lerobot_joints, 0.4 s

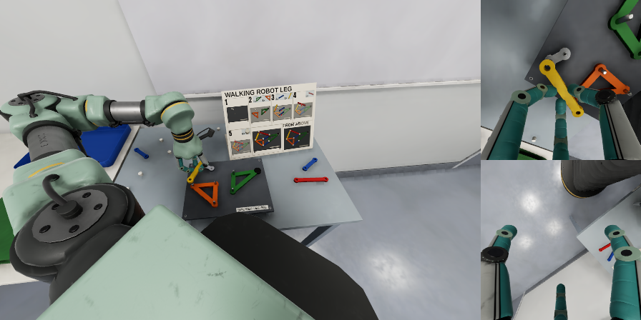R joints 116 59 -82 114 -122 145 128, 384 -303 349, 0 0 -100, 56 83 0, 142, tips 0 -82 147, 71 41 147, -71 41 147. L joints 81 85 -86 136 -128 105 -59, 303 380 113, 0 0 -100, 23 -97 0, 18, tips 0 21 147, 14 -8 145, -12 -7 146. Torso joints 351. Base. Head 33 50. Camera 89 43 581, 54 35 -76, 54 -84 0
{"right_j1.pos": 116.1, "right_j2.pos": 58.6, "right_j3.pos": -81.9, "right_j4.pos": 113.5, "right_j5.pos": -121.6, "right_j6.pos": 144.5, "right_j7.pos": 127.6, "right_grip.pos": 100, "right_thumb_x.pos": 0.0, "right_thumb_y.pos": -81.8, "right_thumb_z.pos": 146.7, "right_index_x.pos": 70.7, "right_index_y.pos": 40.8, "right_index_z.pos": 146.7, "right_middle_x.pos": -70.7, "right_middle_y.pos": 40.8, "right_middle_z.pos": 146.7, "left_j1.pos": 80.9, "left_j2.pos": 84.8, "left_j3.pos": -86.1, "left_j4.pos": 136.0, "left_j5.pos": -127.5, "left_j6.pos": 105.0, "left_j7.pos": -58.8, "left_grip.pos": 13, "left_thumb_x.pos": 0.0, "left_thumb_y.pos": 21.0, "left_thumb_z.pos": 146.5, "left_index_x.pos": 13.9, "left_index_y.pos": -7.7, "left_index_z.pos": 145.2, "left_middle_x.pos": -12.4, "left_middle_y.pos": -7.3, "left_middle_z.pos": 145.8, "t1.pos": 350.7, "forward.pos": 0.0, "left.pos": 0.0, "turn_left.pos": 0.0, "pan.pos": 32.8, "tilt.pos": 49.6}

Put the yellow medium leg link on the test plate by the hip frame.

{"right_j1.pos": 116.0, "right_j2.pos": 58.6, "right_j3.pos": -81.9, "right_j4.pos": 113.5, "right_j5.pos": -121.6, "right_j6.pos": 144.5, "right_j7.pos": 127.6, "right_grip.pos": 100, "right_thumb_x.pos": 0.0, "right_thumb_y.pos": -81.8, "right_thumb_z.pos": 146.7, "right_index_x.pos": 70.7, "right_index_y.pos": 40.8, "right_index_z.pos": 146.8, "right_middle_x.pos": -70.7, "right_middle_y.pos": 40.8, "right_middle_z.pos": 146.8, "left_j1.pos": 79.4, "left_j2.pos": 84.5, "left_j3.pos": -86.8, "left_j4.pos": 135.7, "left_j5.pos": -128.3, "left_j6.pos": 103.1, "left_j7.pos": -56.8, "left_grip.pos": 2, "left_thumb_x.pos": 0.0, "left_thumb_y.pos": 17.0, "left_thumb_z.pos": 144.6, "left_index_x.pos": 13.6, "left_index_y.pos": -5.2, "left_index_z.pos": 144.5, "left_middle_x.pos": -10.5, "left_middle_y.pos": -4.4, "left_middle_z.pos": 144.6, "t1.pos": 350.7, "forward.pos": 0.0, "left.pos": -0.3, "turn_left.pos": 0.0, "pan.pos": 32.8, "tilt.pos": 49.6}
